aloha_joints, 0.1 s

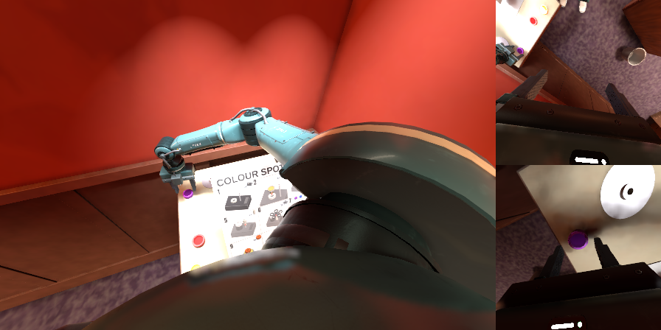R joints 74 32 -96 68 -98 73 79, 545 -218 45, -1 -1 -100, -65 -76 1, 58. L joints 128 34 -94 86 -59 109 -124, 435 165 490, 0 0 -100, 0 100 0, 110. Torso joints 504. Base. Head -50 44. Camera 82 -63 586, 46 -55 -70, -77 -64 0
[2.227, 0.600, -1.639, 1.501, -1.036, 1.901, -2.168, 1.00, 1.285, 0.558, -1.669, 1.191, -1.710, 1.267, 1.371, 0.53, 0.504, 0.000, 0.000, 0.000, -0.872, 0.772]

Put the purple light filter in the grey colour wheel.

[2.227, 0.600, -1.639, 1.501, -1.036, 1.901, -2.168, 1.00, 1.255, 0.539, -1.674, 1.155, -1.722, 1.235, 1.362, 0.53, 0.504, 0.000, 0.000, 0.000, -0.872, 0.771]
